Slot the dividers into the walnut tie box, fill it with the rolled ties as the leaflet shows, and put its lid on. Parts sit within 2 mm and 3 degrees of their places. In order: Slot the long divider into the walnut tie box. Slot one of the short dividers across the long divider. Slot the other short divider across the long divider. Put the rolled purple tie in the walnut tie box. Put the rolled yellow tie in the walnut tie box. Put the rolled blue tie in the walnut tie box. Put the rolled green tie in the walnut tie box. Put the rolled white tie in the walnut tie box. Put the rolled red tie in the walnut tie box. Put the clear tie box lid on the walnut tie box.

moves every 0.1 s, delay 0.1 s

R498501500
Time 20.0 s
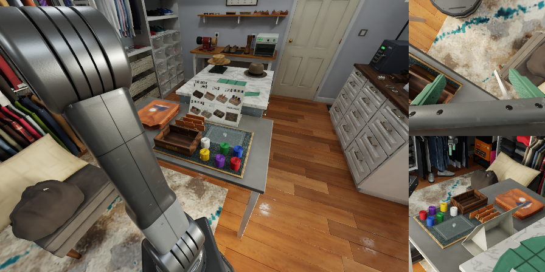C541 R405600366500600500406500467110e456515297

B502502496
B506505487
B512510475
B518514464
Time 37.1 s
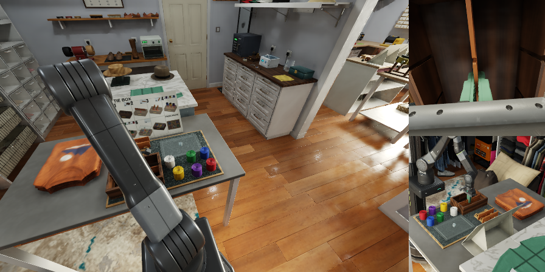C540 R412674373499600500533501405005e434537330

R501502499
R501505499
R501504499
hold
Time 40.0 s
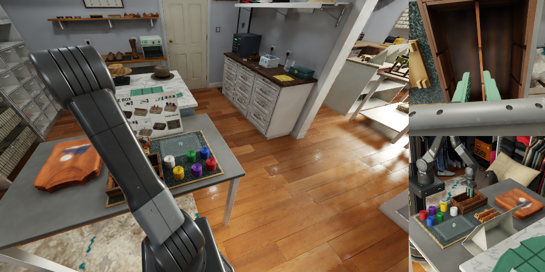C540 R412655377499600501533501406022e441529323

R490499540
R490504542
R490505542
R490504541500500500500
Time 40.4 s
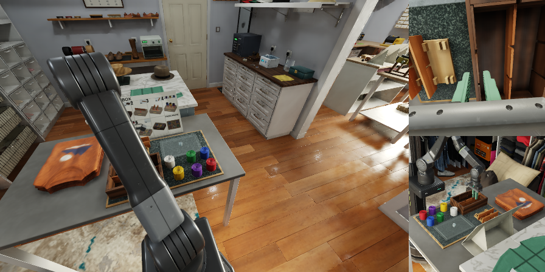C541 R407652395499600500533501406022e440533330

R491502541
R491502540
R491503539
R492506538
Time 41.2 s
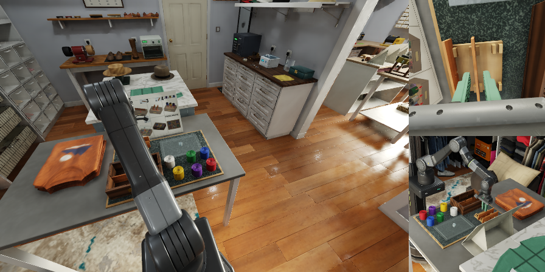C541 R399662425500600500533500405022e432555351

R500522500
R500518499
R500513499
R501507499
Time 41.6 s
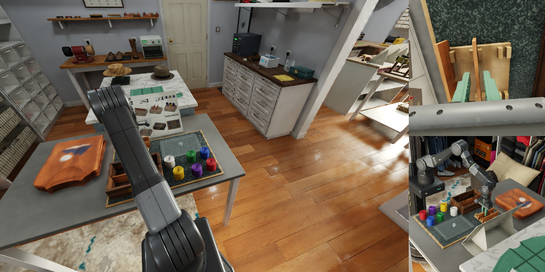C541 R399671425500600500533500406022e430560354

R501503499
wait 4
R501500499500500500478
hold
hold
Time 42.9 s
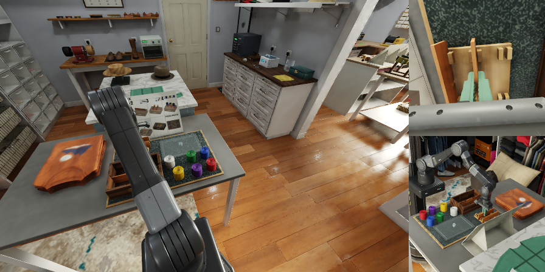C541 R399672425500600500533500406005e430561355

R501499500
R501498500
R501496499
R501495499
R501493499
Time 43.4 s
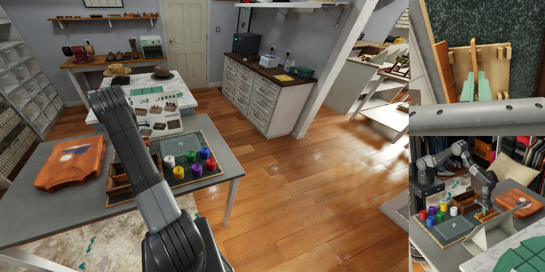C541 R399671425500600500533500406005e430561355

R501491499
R501489499
R501487499
R500485500
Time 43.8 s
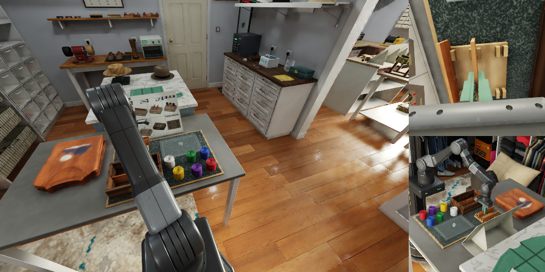C541 R399667425500600500533500406005e431559353

R500484500
R501482499500501500500
R501480499500503500500
R501478498500508500500
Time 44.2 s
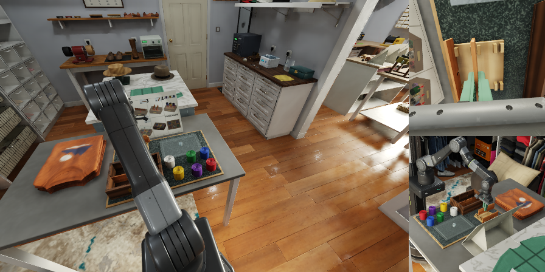C541 R399659425500600500532500405005e432555351

R501478495500514500500
R502481489500517500500
R503485483500517500500
R503493478500517500500
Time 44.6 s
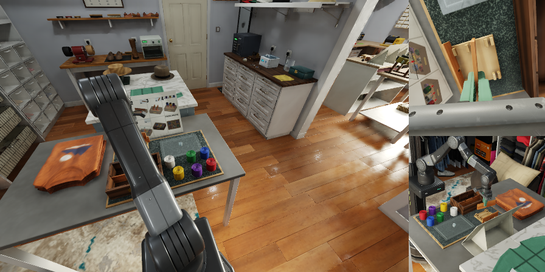C541 R400650422500600500511500401005e434550348

R503498477500517500500
R504500476499517500500
R504500475499517500500
R504501475500518500500
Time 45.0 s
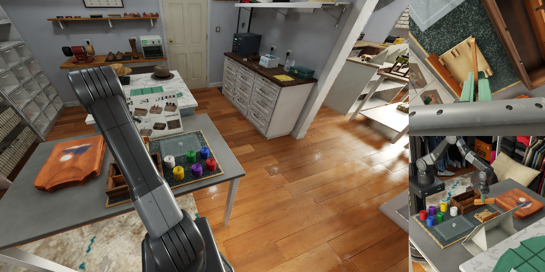C541 R401649412500600500484500401005e436543341

R504500475500518500500
R503500474500517500500
R503500474500517500500
R503501475500517500500
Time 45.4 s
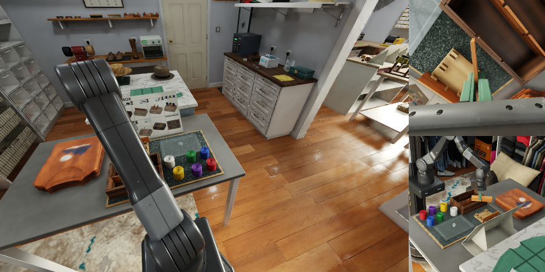C541 R402649401500600501458500409005e437538335

R503501475499517500500
R503500474499517500500
R503500474500517500500
R502500474500517500500
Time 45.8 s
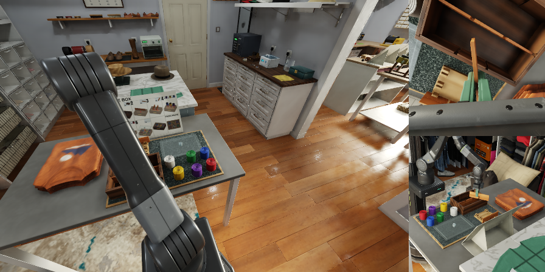C541 R403649389500600500436500423005e439533328

R502500475500517500500
R503499476500517501500
R504500476500517501500
R503501477500516500500
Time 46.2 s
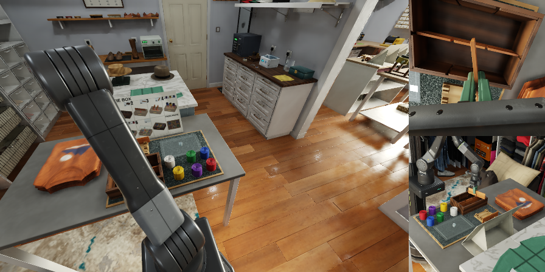C541 R404648379500600500418500443005e441529322

R503501478499514500500
R503502480499513500500
R502505483500512500500
R501508487500508500500
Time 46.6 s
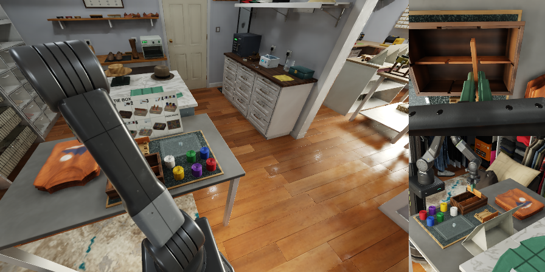C540 R405649370500600500407500462005e442526317

R502514490500504500500
R501515494
R501513496
R501511498
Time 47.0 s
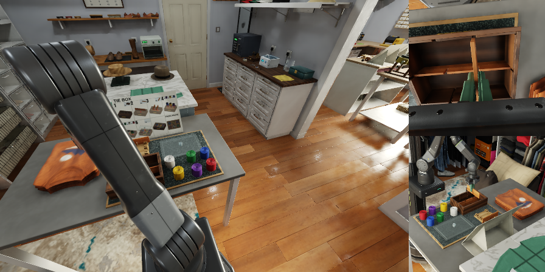C540 R405652366500600500405500468005e441526315

R501510499
R501509499
hold
R501505500
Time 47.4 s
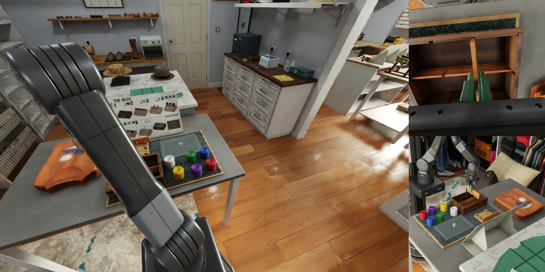C540 R405655366500600500405500468005e440527316

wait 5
R501506499
R501508500
R501507500
hold
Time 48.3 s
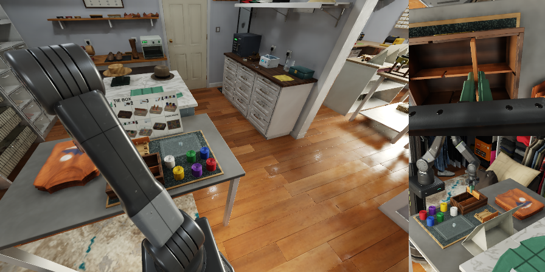C540 R405656366500600500405500468005e439528317

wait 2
R501505499
hold
R500506498
R500506498
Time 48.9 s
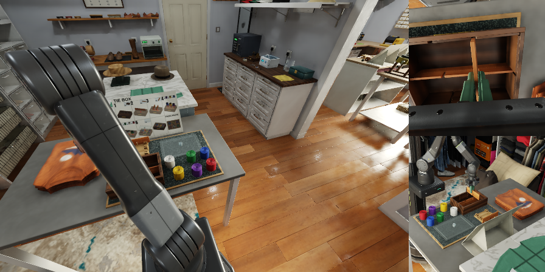C540 R405656366500600500405500468005e439528317

R501507498
hold
hold
hold
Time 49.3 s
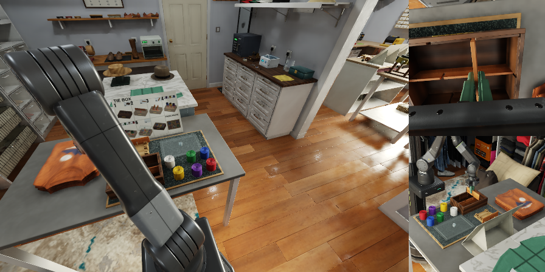C540 R405657365500600500405500468005e439528317

R501505500
hold
R501505500
R501506500
R501507500
R501507500
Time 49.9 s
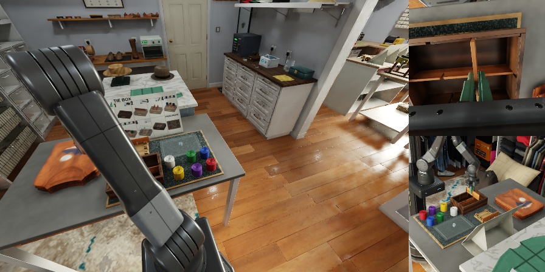C540 R405657366500600500405500468005e438528317

R501506499
hold
hold
hold
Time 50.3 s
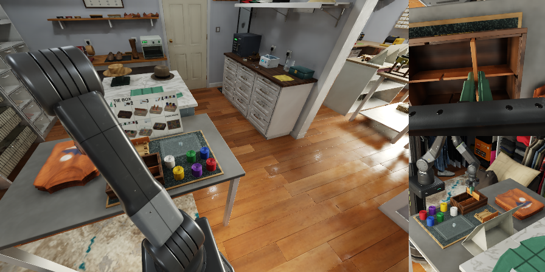C540 R405658366500600500405500468005e438529318

R501505500
R501506500
R501507499
R501508499
R501510499
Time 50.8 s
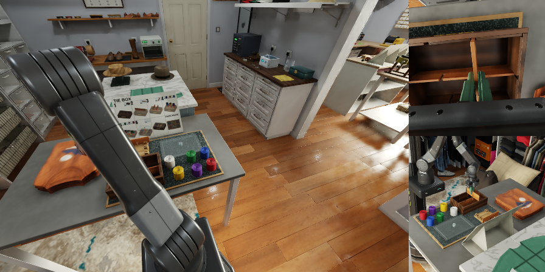C540 R405659366500600500405500468005e438529318

R501511499
R501512499
R501513499
R501513499
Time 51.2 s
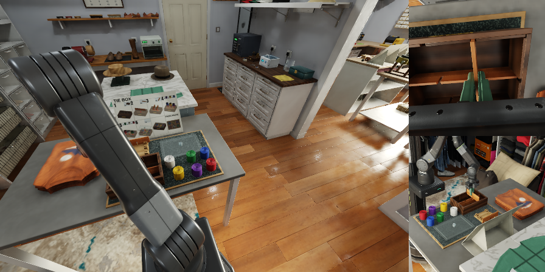C540 R405662366500600500405500468005e436530319

R501513499
R501513499
R501512500
R500510500
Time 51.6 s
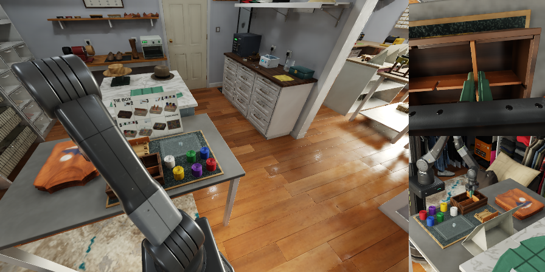C540 R405668366500600500405500468005e433533322

R500509500
R501509500
R501509500
R500508500
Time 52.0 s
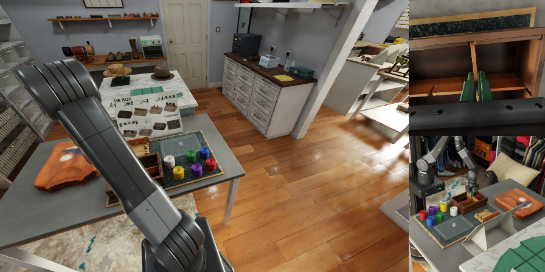C540 R405671366500600500405500468005e431535324

R500507500
R501507500
R501506500
R500508500
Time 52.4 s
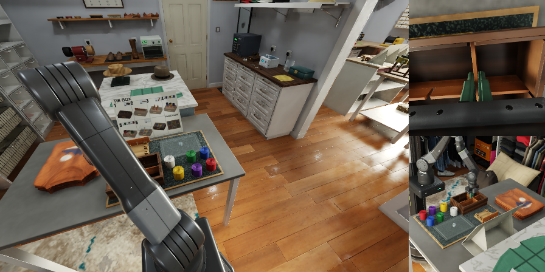C540 R405673366500600500405500468005e429537325

hold
hold
R501508499500500500517
hold
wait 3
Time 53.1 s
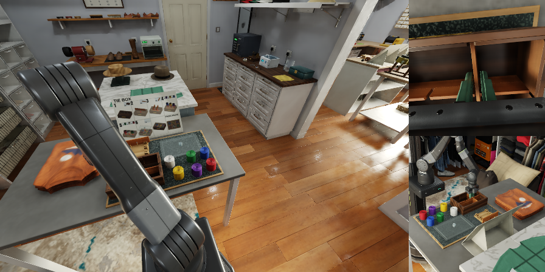C540 R405674366500600500405500468021e429537325

hold
hold
hold
hold
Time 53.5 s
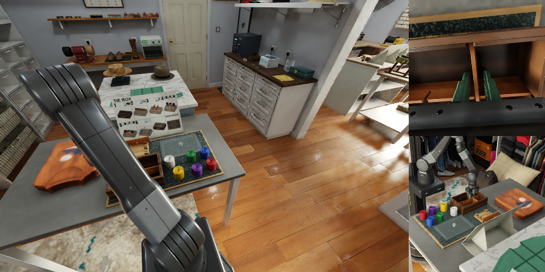C540 R405675366500600500405500468022e428538325

hold
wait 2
R501499500
R501497500
R501497500
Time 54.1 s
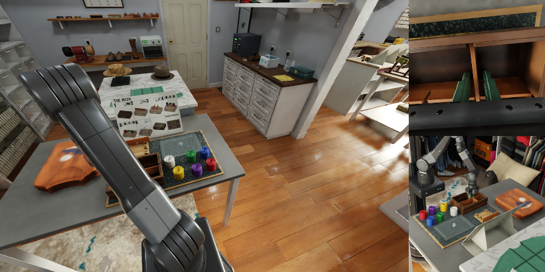C541 R405675366500600500405500468022e428538325

hold
hold
hold
R501499499
R501498499
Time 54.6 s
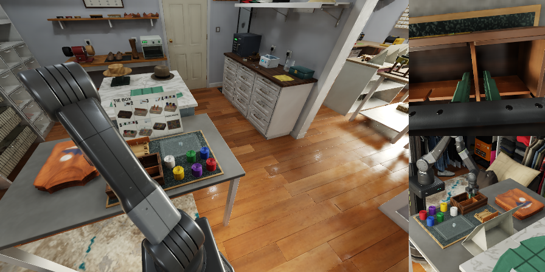C541 R405674366500600500405500468022e429537325

R501496499
R501493499
R501490499
R501488500
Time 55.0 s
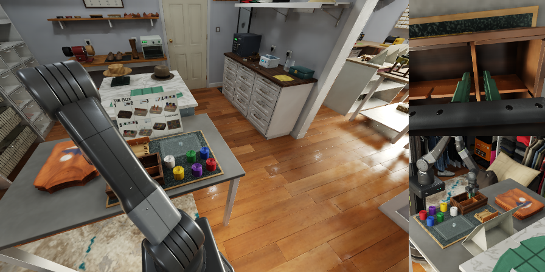C541 R405672366500600500405500468022e430536324

R501486500
R502484499500499500500
R501480499500498501500
R501478500500496500500
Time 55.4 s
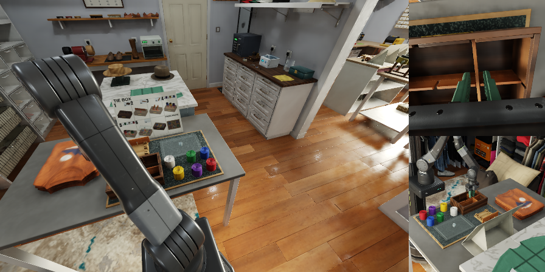C541 R405667366500600500405500467022e434532321

R500476504500491500500
R499476510500486500500
R498484519500484500500
R497494527500482500500
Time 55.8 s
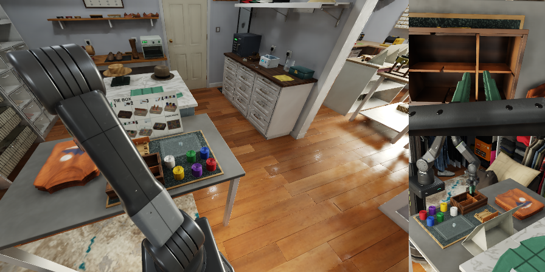C540 R404654368500600500411500455022e440527317

R496501531500482500500
R496504532500482500500
R496505532501482500500
R497505532501482500500
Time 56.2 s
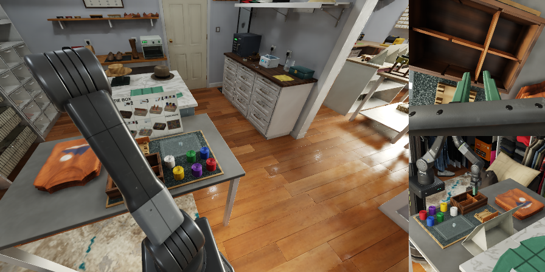C541 R403651379500600500424500435022e439531324

R498504531500482500500
R497500531500482500500
R496499532501482500500
R495500533501482500500
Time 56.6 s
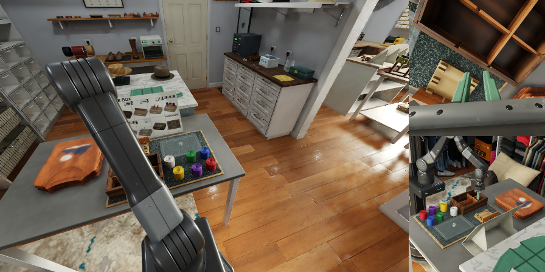C541 R401652395500600500448500414022e436537332

R496501532500482500500
R497501532500482500500
R498501532501482500500
R498501531501482500500
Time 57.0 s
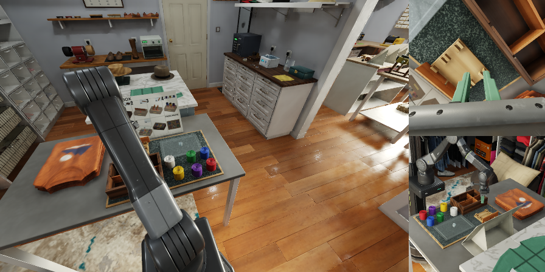C541 R399652410500600500474500403022e434544341

R497500531500482500500
R497500532500482500500
R496502532501482501500
R496505530501482501500
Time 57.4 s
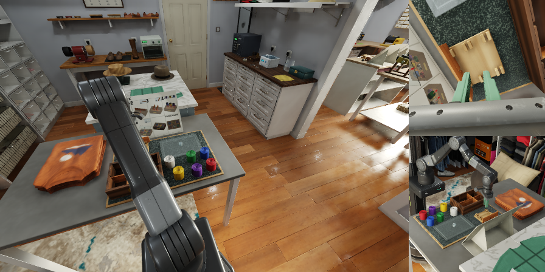C541 R397652424501600500502500400022e432553349

R497512524500483500500
R498519518500485500500
R500522510501490500500
R501522504501494500500
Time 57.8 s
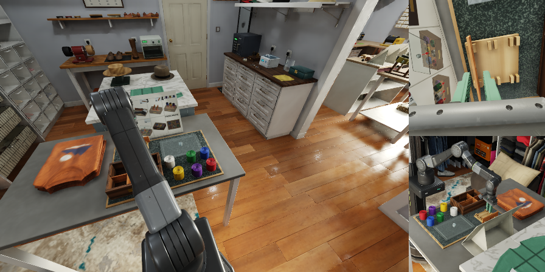C541 R395657436500600500528500404022e430564357

R501521500
R501519499
R501516499
R500513499
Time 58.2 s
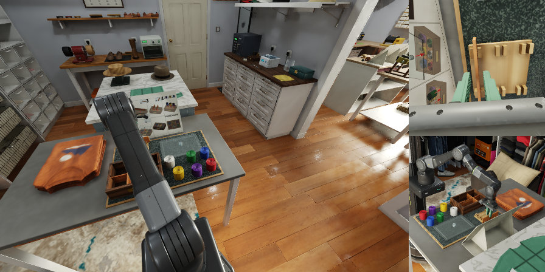C541 R395665437500600500533500406022e429569359

R500511499
R501509499
R501506499
R501503499
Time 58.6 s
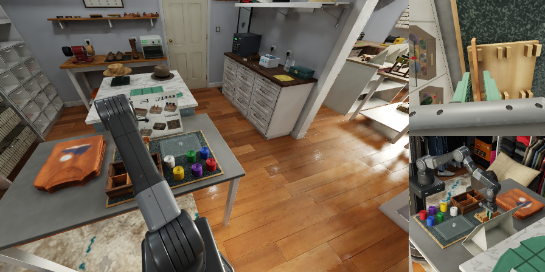C541 R395671437500600500533500406022e428571360

hold
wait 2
R501501500500500500478
hold
R501500499
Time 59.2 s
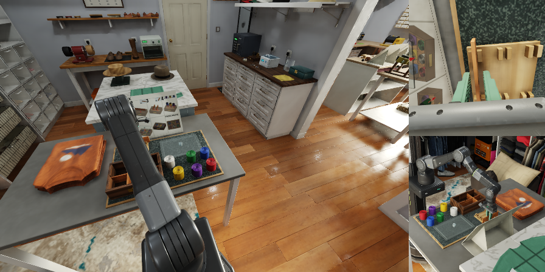C541 R395672437500600500533500406022e428572361

hold
hold
hold
hold
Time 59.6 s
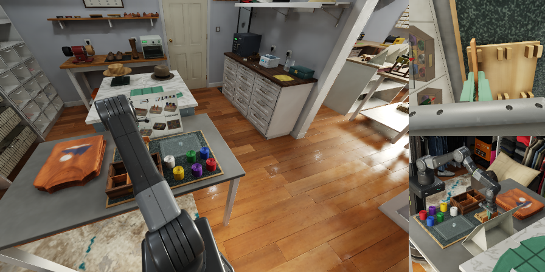C541 R395672437500600500533500406005e428571361

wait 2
R501498500
R501496500
R501494499
R501492499
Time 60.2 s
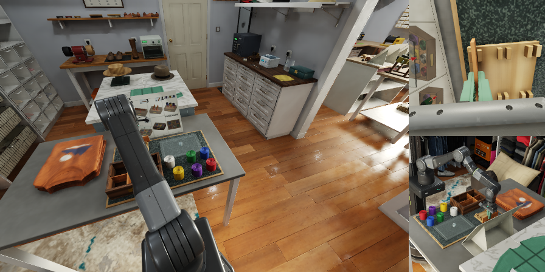C541 R395671437500600500533500406005e428571361

R501490499
R500488500
R500486500
R501483499
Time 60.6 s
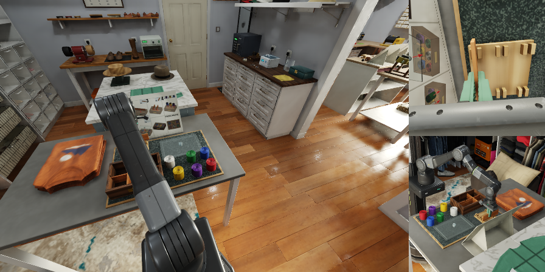C541 R395667437500600500533500406005e428569360

R502481499
R501480499500501500500
R501478498500503500500
R502478494500508500500
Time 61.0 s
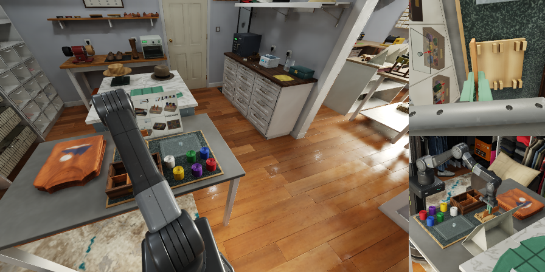C541 R395659437500600500532500405005e430565358

R505480489500514500500
R508485481500517500500
R511492476500517500500
R512497474499517500500
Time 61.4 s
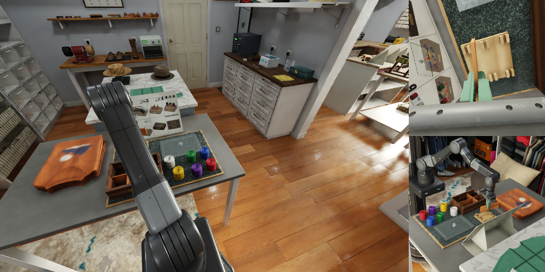C541 R398650431500600501511501401005e432557353

R512499473499517500500
R512500473500517500500
R512500474500517500500
R512500474500517500500
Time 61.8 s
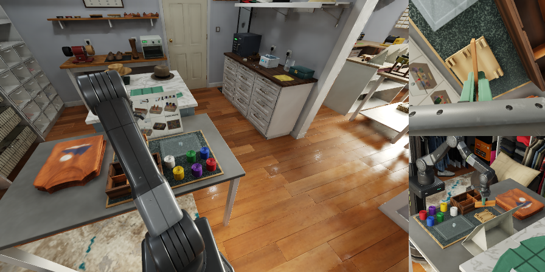C541 R403649419500600500484500401005e436547346

R513500474500518500500
R513501474499518500500
R513501474499517500500
R512501474500517500500
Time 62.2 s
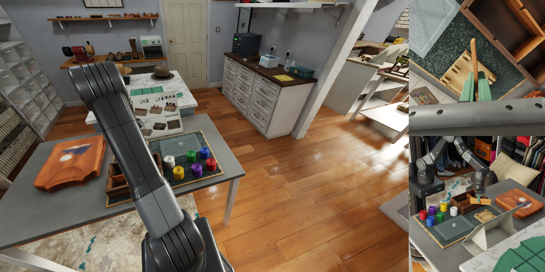C541 R407649410500600500461500408005e439540339

R512500473500517500500
R511500473500517500500
R511499474500517500500
R512500474500517500500
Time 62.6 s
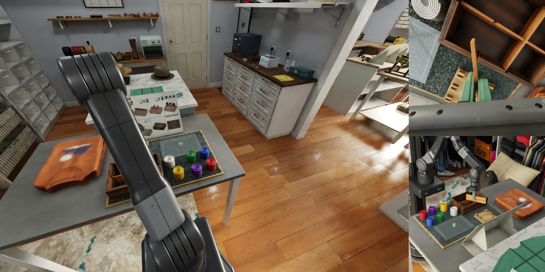C541 R413649397500600500436500423005e443534332

R512500474499517500500
R511500474499517500500
R511501474500517500500
R511502475500516500500
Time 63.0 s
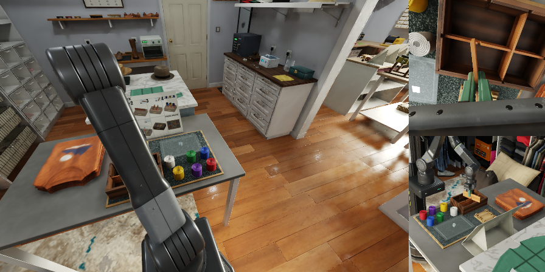C541 R417649387500600499420500440005e446529326

R511501478500515501500
R510501480500513500500
R509502482500511500500
R506506485500507500500
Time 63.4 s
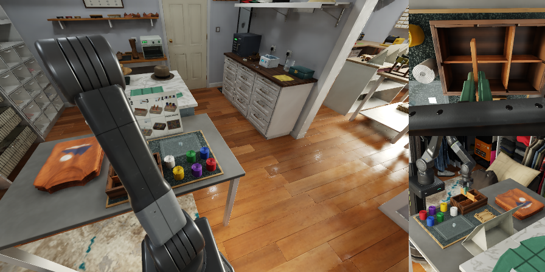C540 R422650376500600500407500462005e449525320

R504510489500504500500
R503514493
R502514496
R502513498
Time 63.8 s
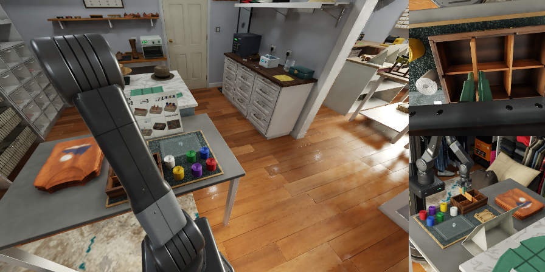C540 R423652372500600500405500467005e450524318

R501511499
R501509499
R501507499
hold
